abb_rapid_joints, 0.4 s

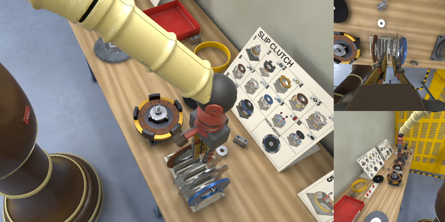R joints 17 49 17 64 -1 49 -44, 739 -222 227, 1 -2 -100, 47 -88 2, 16. Torso joints 416. Base. Camera 609 -535 962, 5 53 -84, 99 -10 0
MoveAbsJ [17.1,49.0,17.5,64.0,-1.3,48.5,-44.3], vmax, fine, tool0;
g_MoveTo 16.0;
Set_torso [416.1];
Set_base [0.0,0.0,0.0];

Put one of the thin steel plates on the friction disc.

MoveAbsJ [17.6,51.7,16.7,61.6,-0.2,50.7,-38.5], vmax, fine, tool0;
g_MoveTo 15.8;
Set_base [-0.2,-0.1,0.0];
